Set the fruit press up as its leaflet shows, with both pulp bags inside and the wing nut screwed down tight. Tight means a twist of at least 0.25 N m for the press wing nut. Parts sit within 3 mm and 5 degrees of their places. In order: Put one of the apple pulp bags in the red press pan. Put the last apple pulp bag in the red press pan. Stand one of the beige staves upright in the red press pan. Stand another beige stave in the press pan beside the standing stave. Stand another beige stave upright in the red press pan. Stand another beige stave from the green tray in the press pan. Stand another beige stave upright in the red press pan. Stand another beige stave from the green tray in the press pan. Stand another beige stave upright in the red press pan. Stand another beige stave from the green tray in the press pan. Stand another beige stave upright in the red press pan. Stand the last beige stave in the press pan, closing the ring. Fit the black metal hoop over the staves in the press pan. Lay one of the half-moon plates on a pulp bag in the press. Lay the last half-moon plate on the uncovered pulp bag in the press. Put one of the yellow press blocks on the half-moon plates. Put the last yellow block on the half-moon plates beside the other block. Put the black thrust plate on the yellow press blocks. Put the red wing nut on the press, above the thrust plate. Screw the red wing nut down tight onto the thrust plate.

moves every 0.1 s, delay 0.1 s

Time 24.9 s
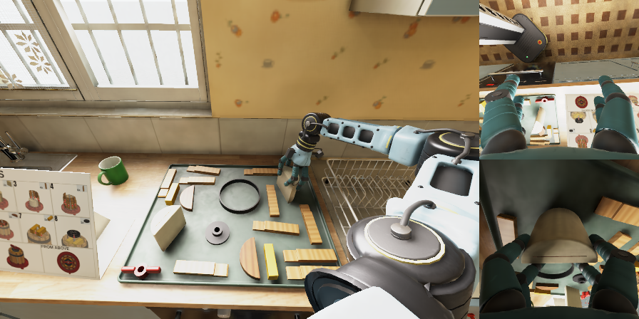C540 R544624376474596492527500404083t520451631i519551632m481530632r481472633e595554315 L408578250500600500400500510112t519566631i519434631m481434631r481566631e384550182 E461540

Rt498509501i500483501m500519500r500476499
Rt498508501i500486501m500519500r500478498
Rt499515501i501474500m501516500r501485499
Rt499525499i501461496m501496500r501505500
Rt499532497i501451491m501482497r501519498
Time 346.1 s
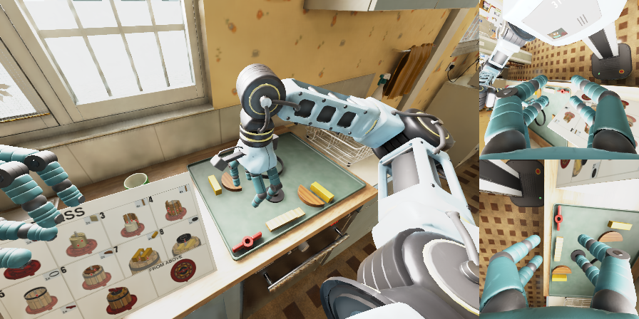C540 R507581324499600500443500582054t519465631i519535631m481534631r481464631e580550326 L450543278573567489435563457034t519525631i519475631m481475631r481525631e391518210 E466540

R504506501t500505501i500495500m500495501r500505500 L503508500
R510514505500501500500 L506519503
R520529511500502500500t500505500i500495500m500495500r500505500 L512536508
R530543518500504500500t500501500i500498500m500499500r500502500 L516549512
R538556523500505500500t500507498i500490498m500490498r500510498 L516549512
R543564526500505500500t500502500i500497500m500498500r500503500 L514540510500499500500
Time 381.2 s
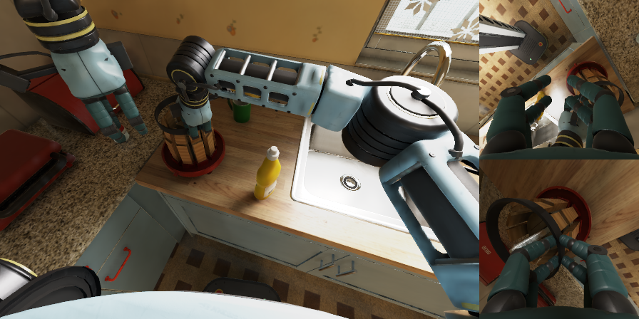C553 R469591347479593532548538421000t519492629i519507630m481510630r481496630e550543297 L451558313500600500447500585023t519519631i519481631m481481631r481519631e388518272 E507553

Ri498471482m498473485r498533472
Ri498471482m498473485r498533472
Ri498471482m498473485r498533472
R501500499499501499500i498471482m498473485r498533472
R501501499498501498500i498471482m498473485r498533472
R501502499496501497500i498471482m498473485r498533472
R500503500496501497500i498471482m498473485r498533472
R500503500495500497500i498471482m498473485r498533472
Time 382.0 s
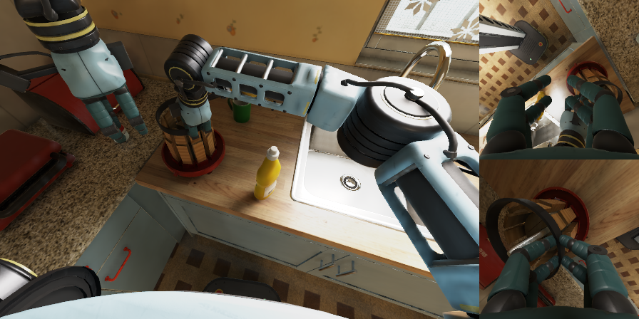C553 R469592347482594529548534419000t519492629i519507630m481510630r481496630e548543297 L451558313500600500447500585023t519519631i519481631m481481631r481519631e388518272 E507553

R500503500495500497500i498471482m498473485r498533472
R500503500495500497500i498471482m498473485r498533472
R500503500495500497500i498471482m498473485r498533472
R500503500495500497500i498471482m498473485r498533472
R500502500496500497500i498471482m498473485r498533472
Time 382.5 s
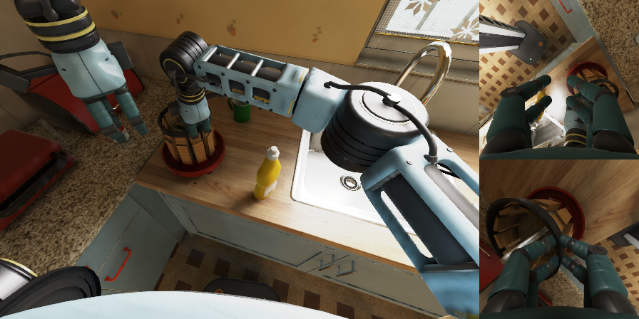C553 R469594348487597521549525417000t519492629i519507630m481510630r481496630e542544296 L451558313500600500447500585023t519519631i519481631m481481631r481519631e388518272 E507553

R500501499497500498500t501523485i498471482m498473485r498533472
Ri498471482m498473485r498533472
Ri498471482m498473485r498533472
Ri498471482m498473485r498533472 L502499499
Ri498471482m498473485r498533472
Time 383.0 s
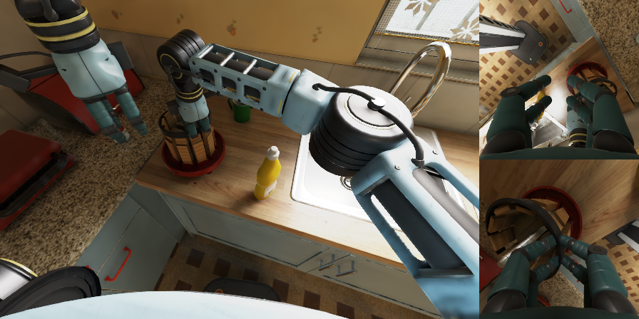C553 R469595348489598517550520416000t519492629i519507630m481510630r481496630e538545295 L451558313500600500447500585023t519519631i519481631m481481631r481519631e388518272 E507553

R501501499500500500500t501520488i498475486m498476488r498530477
R501500499t500509496i499489495m499490496r499514492
Rt500499500i500501500m500501500r500499500
Rt500497500i500503500m500503500r500497500
R501499499t500496500i500505500m500505500r500496500
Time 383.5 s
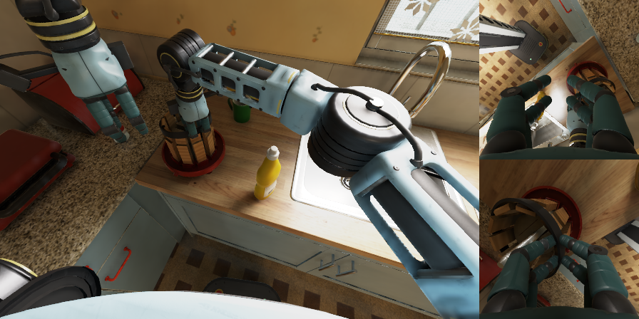C553 R469595348489598516550519416002t519490630i519508630m481511630r481494631e537545295 L451558313500600500447500585023t519519631i519481631m481481631r481519631e388518272 E507553

R502492498t500493500i500509500m500508500r500489500
R502483498i500509500r500487500
R507468495i500506501m500503501r500491501
R514456491t500498501r500496501
R534455482499500499500 L501499498
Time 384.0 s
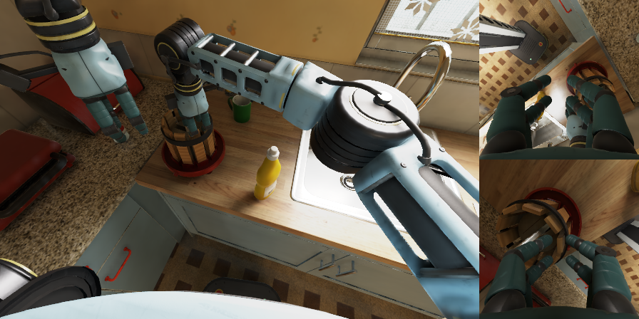C553 R469591348489598517550520416018t519483630i519517631m481519630r481482631e538542294 L451558313500600500447500585023t519519631i519481631m481481631r481519631e388518272 E507553

R555462472497500498500
R573471464496500497500r500501500
R582476459495500497500
R585479457494500497500
R585481456494500497500
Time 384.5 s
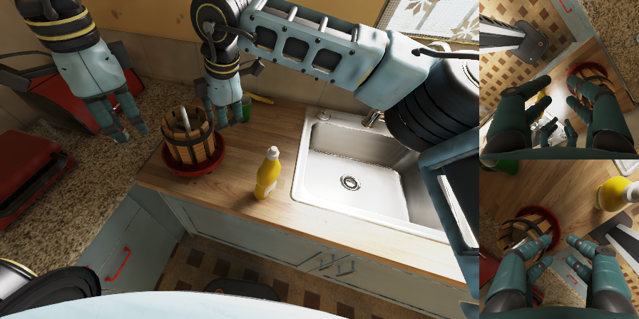C553 R492575337491599514550517415020t519482631i519518631m481518631r481482631e562535297 L451557313500600500447500585023t519519631i519481631m481481631r481519631e388518272 E507553

R585484456494500496500
R586490456494500496500
R586497456494500496500
R587504456494500496500
R587509456494500496500
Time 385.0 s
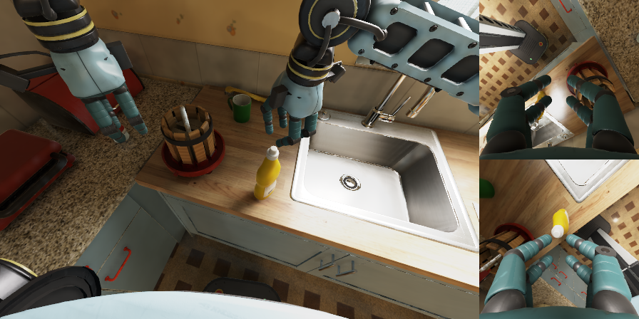C553 R525571320494599509551511414020t519482631i519518631m481518631r481482631e594536288 L451558313501600500447500585023t519519631i519481631m481481631r481519631e388518272 E507553

R586511456494500496500
R582512457494500496500
R577511459494500496500
R563510466
R547507474496500497500
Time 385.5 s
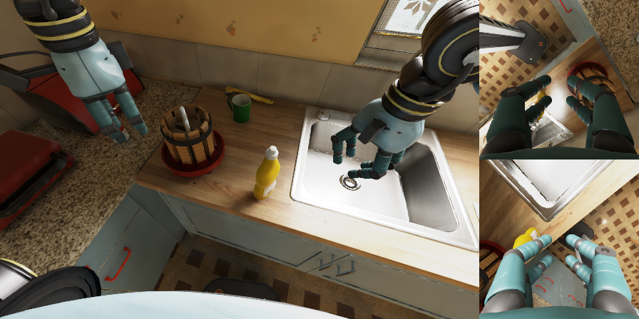C553 R558575304498600503551504414020t519482631i519518631m481518631r481482631e618542265 L451557313500600500447500585023t519519631i519481631m481481631r481519631e387518272 E507553

R529505484
hold
R505501496
hold
hold
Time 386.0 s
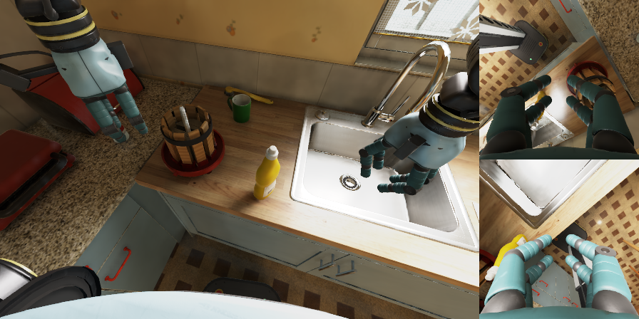C553 R567576299500600500551500414020t519482631i519518631m481518631r481482631e624545253 L451557313500600500447500585023t519519631i519481631m481481631r481519631e388518273 E507553

hold
hold
hold
hold
R499500500
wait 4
B500498500
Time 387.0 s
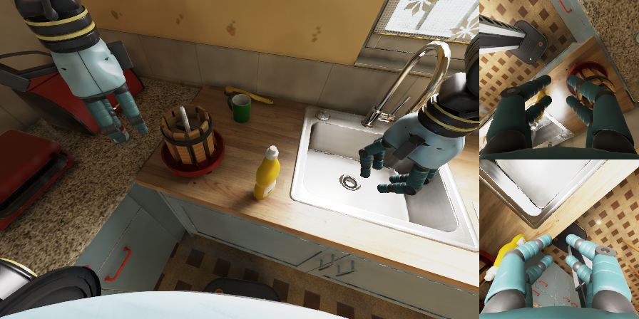C553 R567577299500600500551500414020t519482631i519518631m481518631r481482631e624545253 L451557313500600500447500585023t519519631i519481631m481481631r481519631e388518272 E507553

B499493499
B498487497
B497480496
B496474495
B495468494
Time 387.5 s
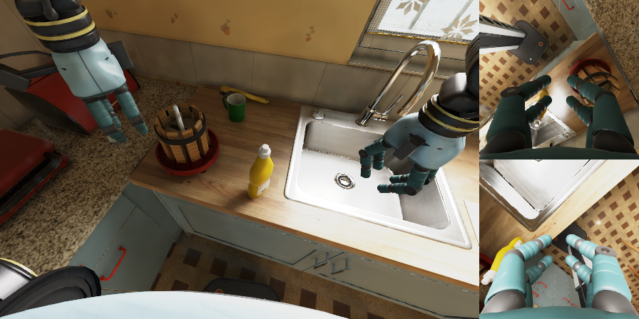C553 R568576299501600500551500414020t519482631i519518631m481518631r481482631e623545253 L451558313501600500447500585023t519519631i519481631m481481631r481519631e387518272 E507553

B494463493
B493458492
B492454491
B491449490
B491444490
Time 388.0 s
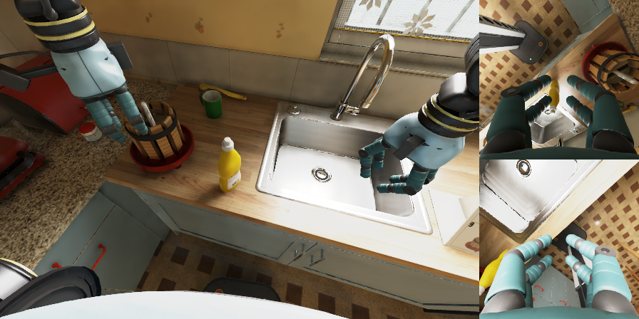C553 R567576299501600500551500414020t519482631i519518631m481518631r481482631e621545254 L451558313500600500447500585023t519519631i519481631m481481631r481519631e385518273 E507553

B491441489
B490438488
B489435487
B489433487
B488431487
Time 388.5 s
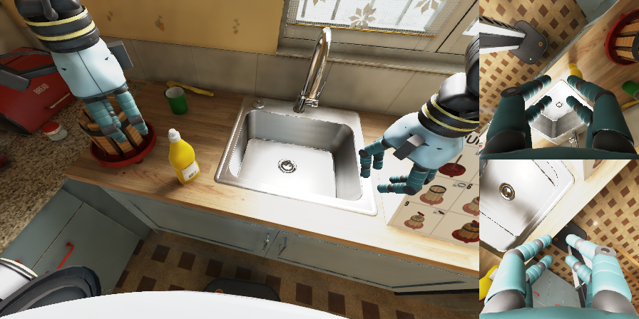C553 R567577299500600500551500414020t519482631i519518631m481518631r481482631e624545253 L451558313500600500447500585023t519519631i519481631m481481631r481519631e388518272 E507553

B488430487
B488430487
B489430487
B489430487
B488431487
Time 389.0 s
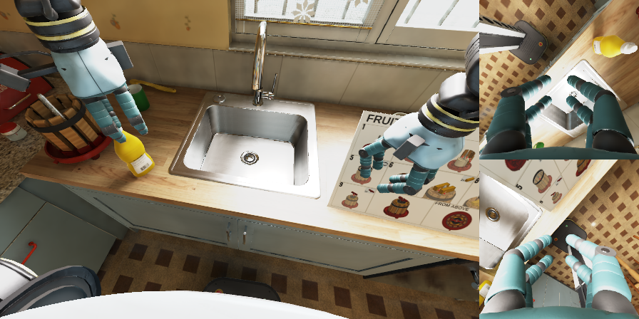C553 R567577299500600500551500414020t519482631i519518631m481518631r481482631e620545255 L451557313500600500447500585023t519519631i519481631m481481631r481519631e384518273 E507553

B488433487
B489435487
B490438488
B490441489
B491445489
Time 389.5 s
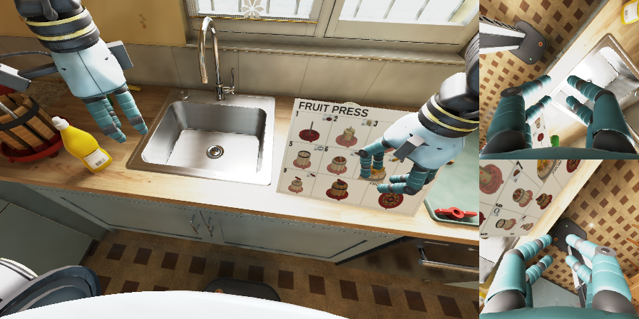C553 R567577299500600500551500414020t519482631i519518631m481518631r481482631e620545255 L451557313500600500447500585023t519519631i519481631m481481631r481519631e384518273 E507553

B492449490
B493454491
B493458492
B494463493
B495469494
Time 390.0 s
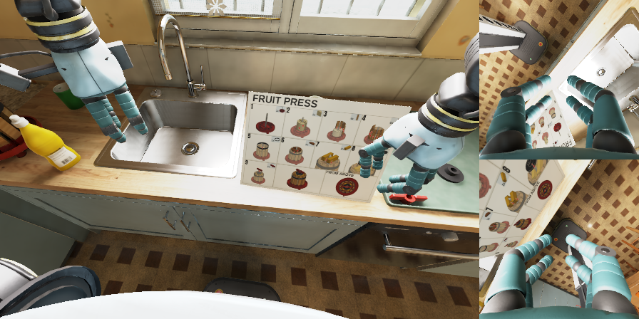C553 R567577299500600500551500414020t519482631i519518631m481518631r481482631e623545253 L451557313500600500447500585023t519519631i519481631m481481631r481519631e387518273 E507553

B496475495
B497481497
B498486498
B499493499
B500497499
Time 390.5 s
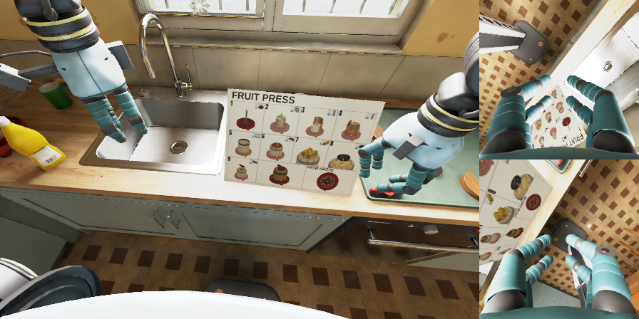C553 R567577299500600500551500414020t519482631i519518631m481518631r481482631e622545254 L450557313500600500447500585023t519519631i519481631m481481631r481519631e387518273 E507553

B501495499
B503489498
B504482497
B505476496
B507470495
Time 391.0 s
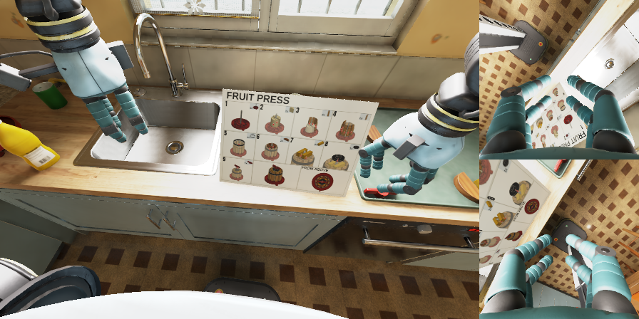C553 R568576299501600500551500414020t519482631i519518631m481518631r481482631e624545253 L451558313501600500447500585023t519519631i519481631m481481631r481519631e388518272 E507553

B508465495
B509460494
B510455493
B512450492
B513446491
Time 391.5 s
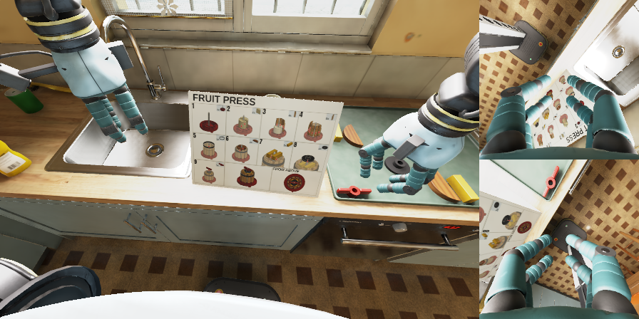C553 R567576299501600500551500414020t519482631i519518631m481518631r481482631e624545253 L451558313501600500447500585023t519519631i519481631m481481631r481519631e389518273 E507553

B513443490
B514439490
B514436490
B515434489
B515432489
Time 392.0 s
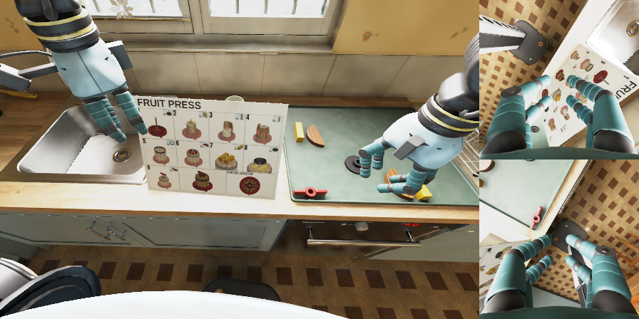C553 R567577299500600500551500414020t519482631i519518631m481518631r481482631e620545253 L451558313500600500447500585023t519519631i519481631m481481631r481519631e384518272 E507553

B516430489
B516430489
B516430488
B516430488
B515431489
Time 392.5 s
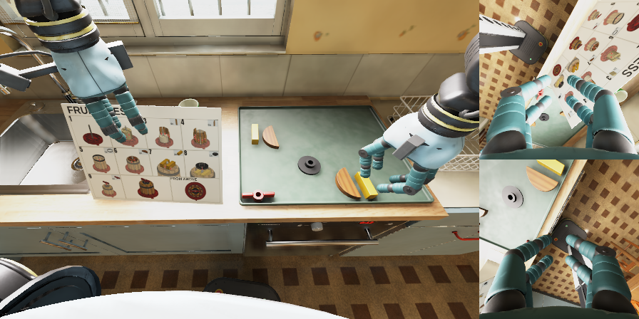C553 R567577299500600500551500414020t519482631i519518631m481518631r481482631e619545253 L451557313500600500447500585023t519519631i519481631m481481631r481519631e383518271 E507553

B515433489
B515434489
B514437490
B513440491
B513444491
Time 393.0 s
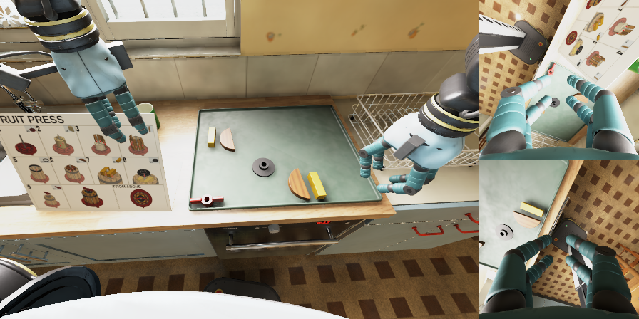C553 R567577299500600500551500414020t519482631i519518631m481518631r481482631e620545253 L451557313500600500447500585023t519519631i519481631m481481631r481519631e384518272 E507553

B512447491
B511452492
B510456493
B509462494
B508467494
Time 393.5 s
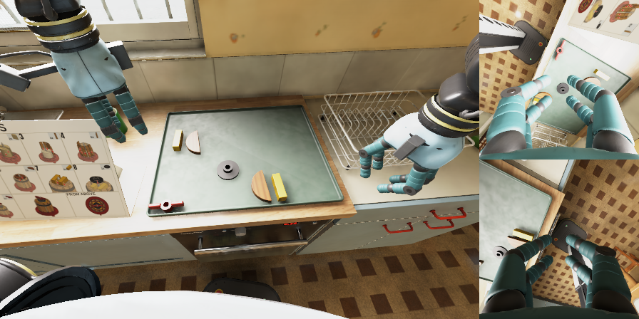C553 R567577299500600500551500414020t519482631i519518631m481518631r481482631e623545253 L451557313500600500447500585023t519519631i519481631m481481631r481519631e387518272 E507553

B507473495
B505478497
B503484498
B502490498
hold
